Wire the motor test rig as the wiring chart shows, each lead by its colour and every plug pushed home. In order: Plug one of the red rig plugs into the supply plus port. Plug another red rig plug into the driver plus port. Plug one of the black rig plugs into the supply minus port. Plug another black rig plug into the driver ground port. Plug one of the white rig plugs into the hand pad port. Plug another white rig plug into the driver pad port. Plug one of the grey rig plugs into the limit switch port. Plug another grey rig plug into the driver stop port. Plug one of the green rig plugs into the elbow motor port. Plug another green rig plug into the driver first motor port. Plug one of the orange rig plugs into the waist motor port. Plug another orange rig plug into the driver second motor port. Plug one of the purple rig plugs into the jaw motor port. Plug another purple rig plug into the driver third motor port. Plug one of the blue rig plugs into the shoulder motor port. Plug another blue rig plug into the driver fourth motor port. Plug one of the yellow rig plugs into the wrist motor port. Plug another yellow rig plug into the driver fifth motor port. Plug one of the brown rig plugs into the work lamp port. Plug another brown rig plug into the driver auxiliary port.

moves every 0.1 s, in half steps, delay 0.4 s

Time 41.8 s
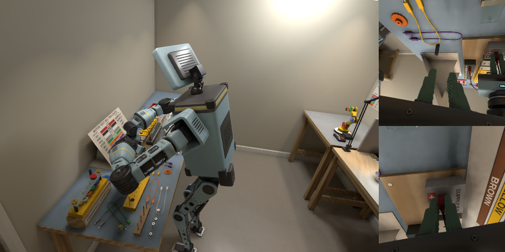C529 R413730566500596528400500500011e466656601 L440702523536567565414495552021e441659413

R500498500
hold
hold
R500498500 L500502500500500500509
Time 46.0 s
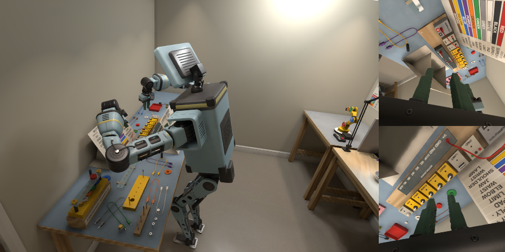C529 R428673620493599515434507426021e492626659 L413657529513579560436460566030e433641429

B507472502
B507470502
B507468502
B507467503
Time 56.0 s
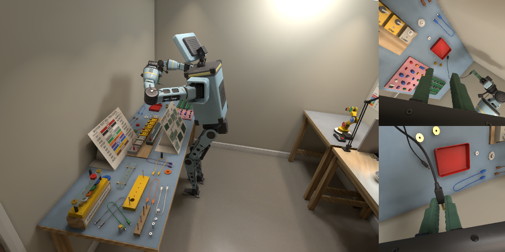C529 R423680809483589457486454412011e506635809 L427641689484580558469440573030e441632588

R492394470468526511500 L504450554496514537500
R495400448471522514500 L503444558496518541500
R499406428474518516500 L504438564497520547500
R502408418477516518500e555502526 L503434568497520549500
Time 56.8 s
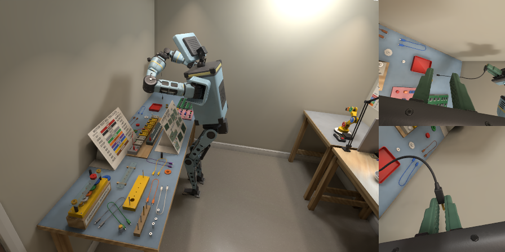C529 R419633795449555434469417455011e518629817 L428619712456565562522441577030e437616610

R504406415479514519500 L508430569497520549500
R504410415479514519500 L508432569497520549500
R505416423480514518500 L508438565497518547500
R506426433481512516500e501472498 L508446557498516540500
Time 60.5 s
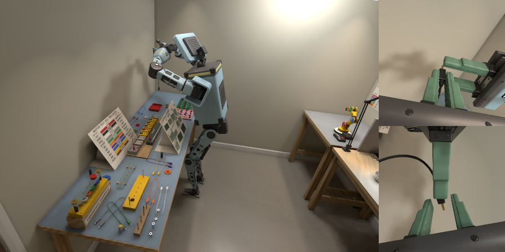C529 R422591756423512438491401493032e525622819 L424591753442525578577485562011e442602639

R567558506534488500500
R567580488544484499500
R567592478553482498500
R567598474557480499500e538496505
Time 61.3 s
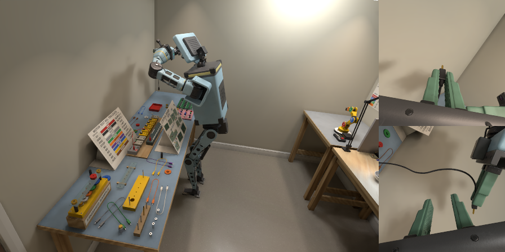C529 R445610758431538438494412452032e544625824 L424591753442525578577485562011e442603639

R511598466556480498500
R488598462557482499500
R470594459557482499500e392496476
R463586459552482500500
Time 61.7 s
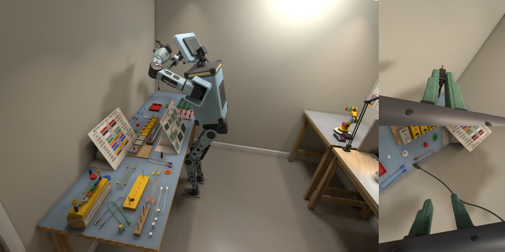C529 R458632753440563451503440420032e545625824 L424591753442525578577485562011e442602639

R467574464544484499500
R477558474534488500500
R484536484523494499500
R493516493513498499500
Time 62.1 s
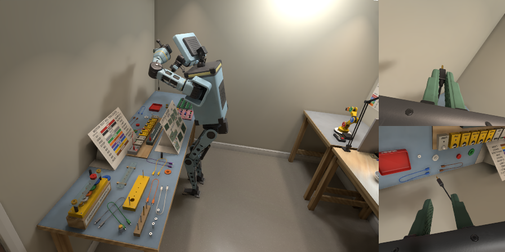C529 R454652745447580473516478404032e525625819 L424591753442525578577485562011e442602639

hold
R500500500
hold
hold
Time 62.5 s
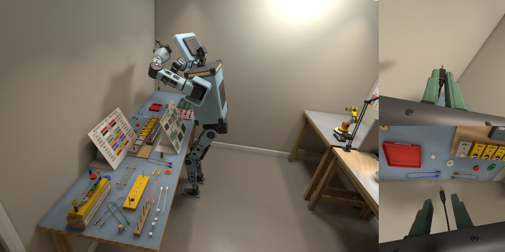C529 R449663740449585488523499403032e513626814 L424591753442525578577485562011e442602639

R493506500
R482512497497498500500
R469522495
R460528494499500502500
R459530493499500502500
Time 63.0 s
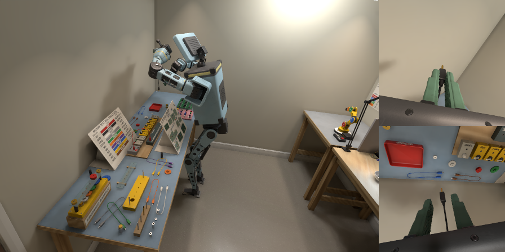C529 R449663740449585488523500403032e512627814 L424591753442525578577485562011e442602639

R461530492
R472526495499500502500e486508492
R481520496
R487512498
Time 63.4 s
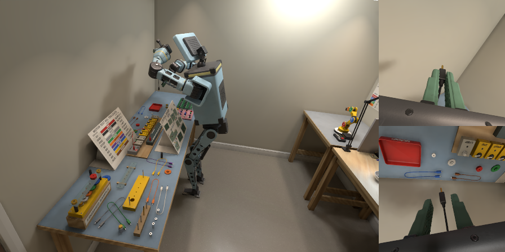C529 R442668739448585487523499403032e508630811 L424591753442525578577485562011e442602639

R492506497
hold
R500502500
R500500500500500500468
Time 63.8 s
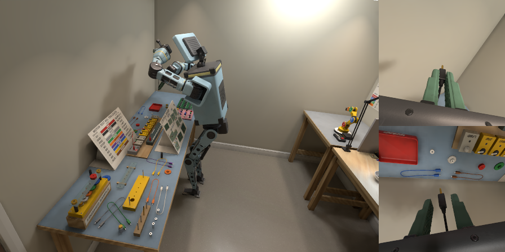C529 R436674738448584486524499403032e506632810 L424591753442525578577485562011e442603639

hold
hold
hold
hold
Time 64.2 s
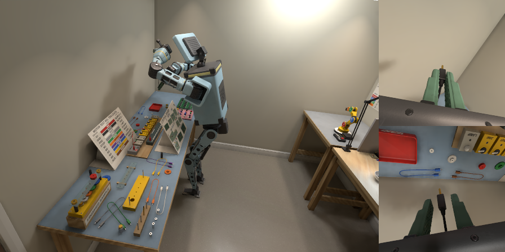C529 R436674737448584486524499403032e505632810 L424591753442525578577485562011e442603639

hold
B500502504
B500508516
R500500500 B500516533
B500523549
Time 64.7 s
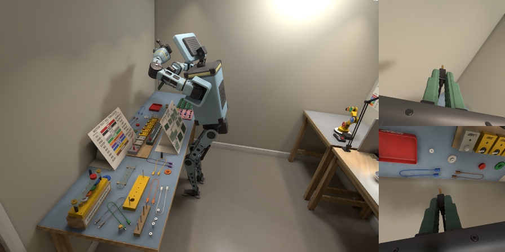C529 R436674737448584486524499403011e505632809 L424591753442525578577485562011e442603639

B500528560
B499531565
B499531565
B499529561
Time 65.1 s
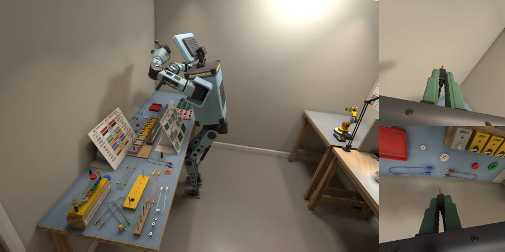C529 R430674722449584481532499405011e493632800 L416591737436525572571485569011e444603624

B500524552
B500517538
B500509521
hold
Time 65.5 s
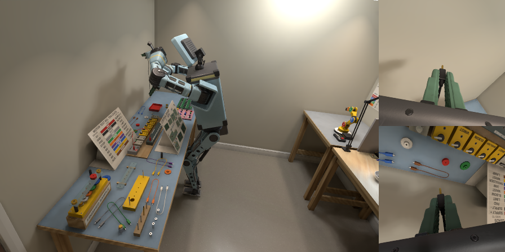C529 R420674686454584473550499413011e467632775 L405591698423525559557485581011e453603593

R501500506
hold
hold
hold
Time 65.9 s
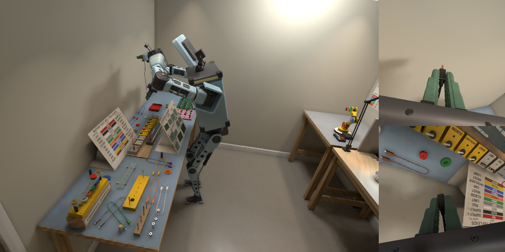C529 R419674672456584469556499417011e459632764 L402591682419525553551485585011e458603581

hold
hold
hold
R504504488500492500500 L502512484499496494500
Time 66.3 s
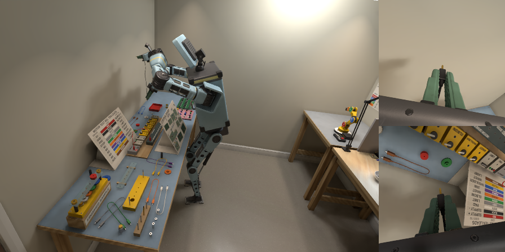C529 R419674672456584469556499417011e459632764 L402591683419525553551485585011e458603582

R507508473500480500500 L501528464498492489500
R511516454500466500500 L501548437497486480500
R514520439500456500500 L503566416495482472500
R516524428502448501500 L505576403494478467500
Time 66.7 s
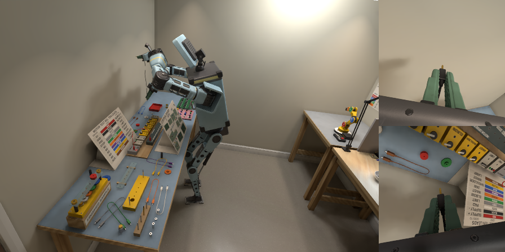C529 R419674672456584468558499418011e459632764 L402592682419526552550485585011e458603581

R519524425500444503500 L505578399493478465500
R520526426499444502500 L507580397491476464500
R519524428500444500500e477510449 L508582398494476464500
R519524428500444500500e477510442 L508582398494476464500
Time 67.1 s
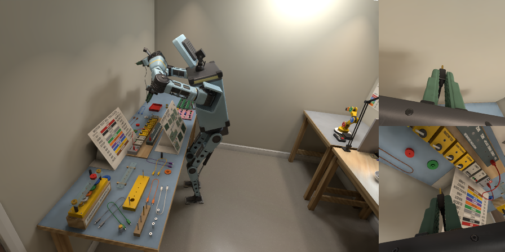C529 R422679659468584457580499440011e455635758 L403605665419543541535479591011e459606571

R519524428500444500500e478516438 L508580395493476465500
R521526429500444500500 L509580396491478464500
R521528432500446503500 L511582398494478464500
R519532438500450503500 L510580406493478468500
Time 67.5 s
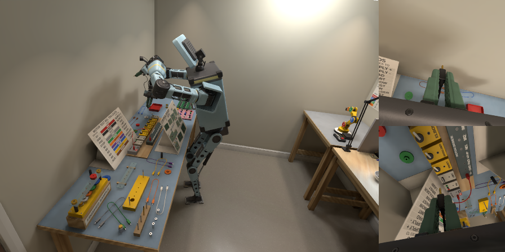C529 R426684644488584447598500478011e450638747 L405622643428565525513478597011e462611559

R518544444500454500500 L510586416494480471500e519526462
R510566461500466500500 L507596441495486479500
R506588477499480502500 L504606466498492489500
R505600486e509550477 L503610482499496494500
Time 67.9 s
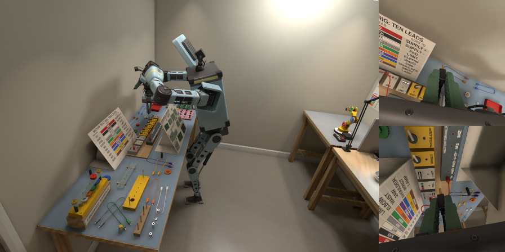C529 R430690629509584447598500518011e446644731 L407640621444582510492482598011e466617548

R505596486e511544478 L503598485
R508578474 L510578473
R514556459 L514554459
R517536448 L517538448
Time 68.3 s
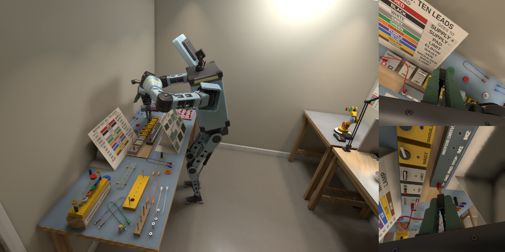C529 R432708622519584449594500535011e448654722 L408662612452588504483486597011e469627542

R518524447 L518526447
R514514459 L514516459
R510510473 L510510473
R504506488
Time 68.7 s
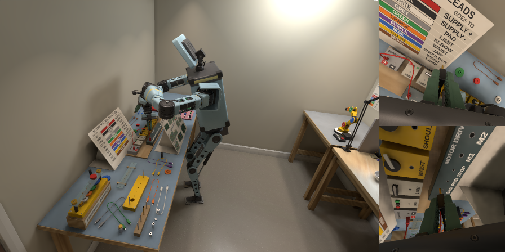C529 R435721614518584449594500534011e450661713 L411675604452588504483486597011e475634535

R502502497
L500500500
hold
hold
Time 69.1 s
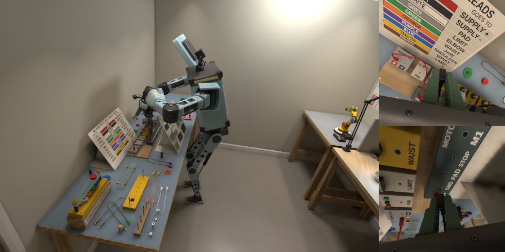C529 R437724608518584449594500534011e451662707 L413678598452588504483486597011e480635530

hold
hold
L502500501
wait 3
R501504498
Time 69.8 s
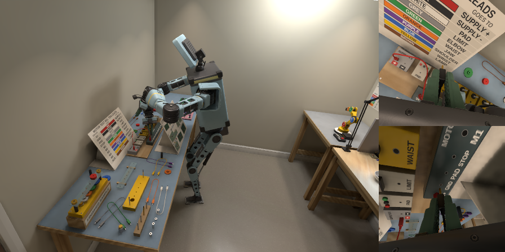C529 R437724608518584449594500534011e451662707 L413678598452588504483486597011e480635530

R502506497
R505510496501498498500
R505512496
R502514497
R500512500
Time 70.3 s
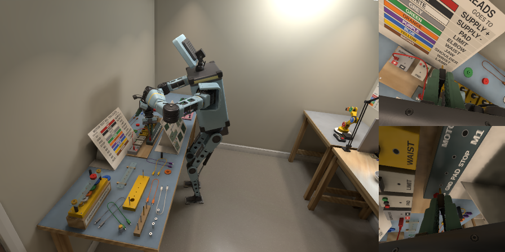C529 R437724608518584449594500534011e451663707 L413678598452588504483486597011e480635530

R500510500
R500508500
R499506502
hold
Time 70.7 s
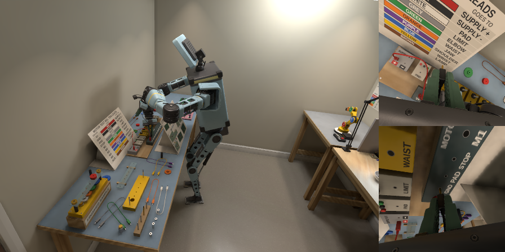C529 R438727607519584450594500535011e452664705 L413678598452588504483486597011e480635530

hold
R498508503
R498512503
R498518503
R498524503
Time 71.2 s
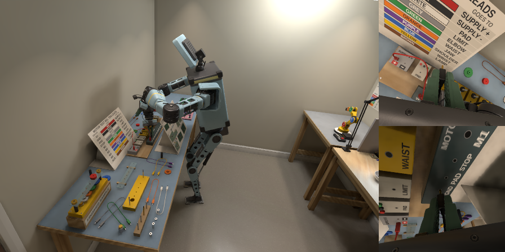C529 R438728607519584449594500535011e453665705 L413678598452588504483486597011e480635530

R498522503
R498524503
hold
hold
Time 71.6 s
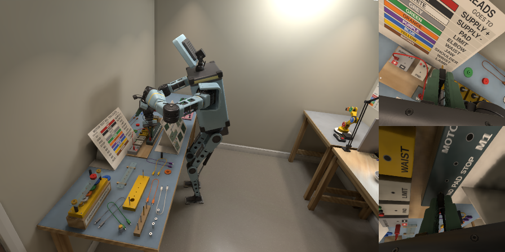C529 R438730607520584449594500535011e453666705 L414677598452588504483486597011e480635530

hold
R499508502e497494498
R499500502500500500510
hold
hold
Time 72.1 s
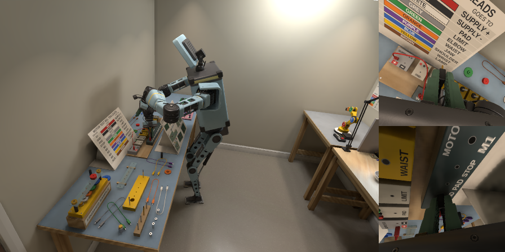C529 R438731607520584449594500535011e454667704 L414678598452588504483486597011e480635530

R501496498
hold
R498492503
R496484509
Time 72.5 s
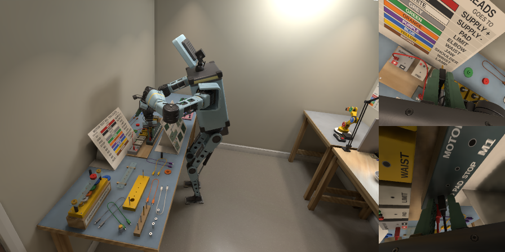C529 R438731607520584449594499535021e453666705 L413678598452588504483486597011e480635530

R492470519 L498502499
R490456527 L496504495500498497500
R487440535 L492508487503494492500
R484428543502498501500 L488514479505490486500
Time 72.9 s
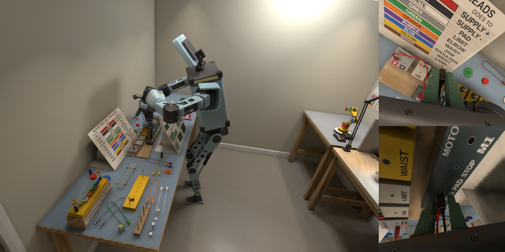C529 R438730607519584449594500535021e452665706 L413677598452588504483486597011e480635530

R486422551e482452553 L480522466507484480500
R493422559500496500500e486452561 L473528459507480476500
R504430567497494500500e494462571 L466532454511476471500
R516442575497494500500 L465538453511474466500
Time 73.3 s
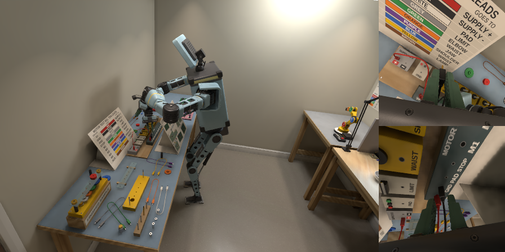C529 R435719614519584449594500535021e449659715 L412679596455589504479485597011e480635530

R522458577496492499500 L463544452513472465500
R527470573496492499500 L465550453512470462500
R524478556496494499500 L472558453513468460500
R517486539497494498500 L480566456512470462500
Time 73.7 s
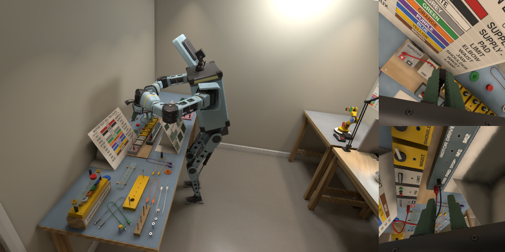C529 R435703627519584449593502538021e448650730 L406685587474596505461485591011e477637533

R509494521 L487576459511474466500
L496582468508478474500e474528548
L506576477505484482500
L515566486502490490500
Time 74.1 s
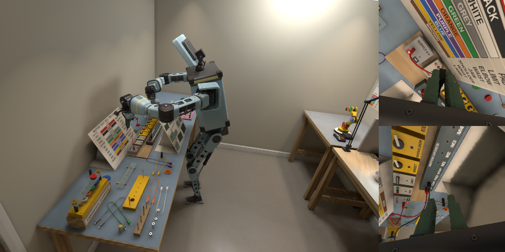C529 R440696641522582447591503542021e451649744 L399696577501599512438491578011e469642543

L530556496
L540542502
L545530502500500500500
L545520502
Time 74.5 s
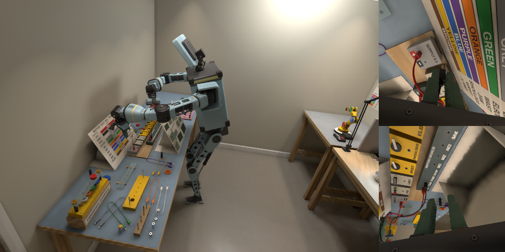C529 R440696643523582447590503543021e451649745 L399713571517597519427499568011e466648551

L537512504
L525508503
hold
hold
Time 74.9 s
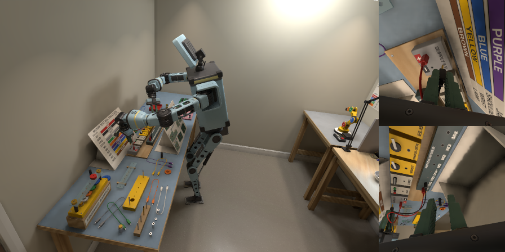C529 R441696643523582447590503543021e451649745 L408721571517597519426499568011e473652542

hold
L505504503
L508508506
L510514507
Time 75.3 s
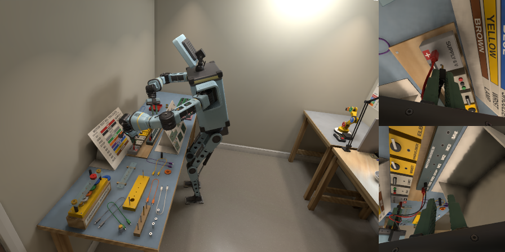C529 R440696643523582447590503543021e451649745 L412723572517597519426499568011e475653540

L508518506501500498500
L505520503
L500522503
L500524500
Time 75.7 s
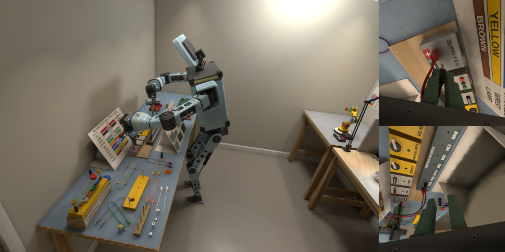C529 R440696643523582447590503543021e451649745 L413724573517597519426499568011e476654539

L502528501
L500528500
L500526500e498504503
L503522500
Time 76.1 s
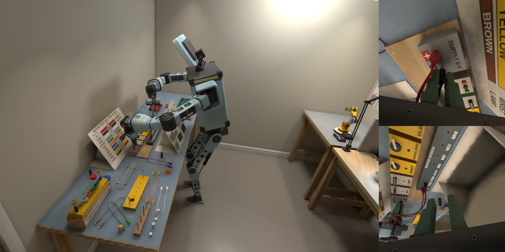C529 R441696643523582447590503543021e451649745 L414728573518596520426500568011e476656541

hold
hold
hold
L500510500
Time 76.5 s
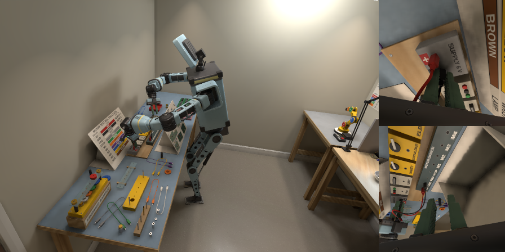C529 R441696643523582447590503543021e451650745 L414730573518596520426499568011e475656541

L500502500500500500510
L500500500
hold
hold
R502500501500500500509 L501498498
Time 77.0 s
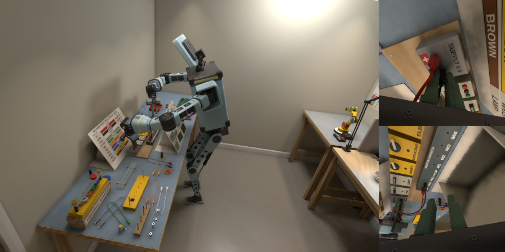C529 R441696643523582447590502543021e451650745 L414730573518596520426500568011e475656541

R500500500 L500490497
L496480495
L493462493
L491446489
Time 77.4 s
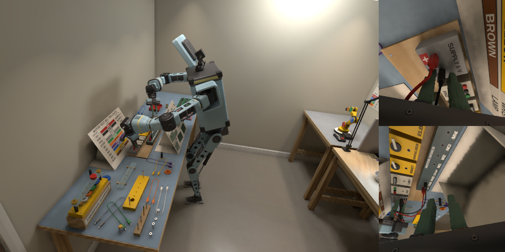C529 R441696643523582447590503543021e451649745 L414730573518596520426499568021e475656541

L486426485
L486414485
R499494504502502501500 L488400486500502500500e495452489
R497486508503504500500 L492392487500502503500e500448486
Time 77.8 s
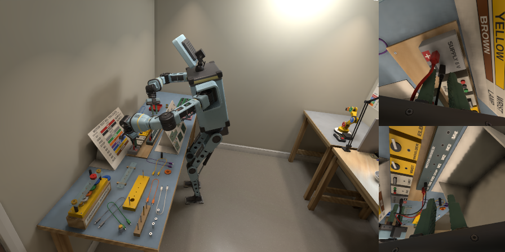C529 R440696643523582447590503543030e451649745 L413722572518596520426499568021e475653539

R493472517506508499500 L500388493501504506500e509450480
R490460525508512499500 L509388501501506508500e514454476
R487448532512516501500 L519390508499508512500e522456472
R484438540514520500500 L527390514498510516500e526458470
